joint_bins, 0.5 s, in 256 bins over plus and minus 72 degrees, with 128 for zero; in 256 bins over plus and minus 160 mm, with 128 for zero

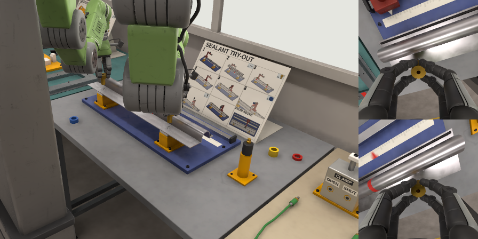R joints -46 8 40 57 49 -133 -154, 410 149 152, 0 0 -100, -36 -93 0, 5, tips 19 -11 146, 18 11 145, -18 10 145, -18 -9 145. L joints 49 15 18 77 123 144 147, 385 550 150, 0 -1 -100, -29 -96 1, 1, tips 19 8 145, 18 -9 145, -18 -10 145, -18 12 145. Torso joints 845. Base. Camera -244 -629 693, 58 65 -49, 76 -65 5

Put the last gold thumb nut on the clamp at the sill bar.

128 129 123 128 123 135 123 0 128 128 128 128 128 128 128 128 128 128 128 128 128 129 122 128 137 117 137 0 128 128 128 128 128 128 128 128 128 128 128 128 128 128 128 128
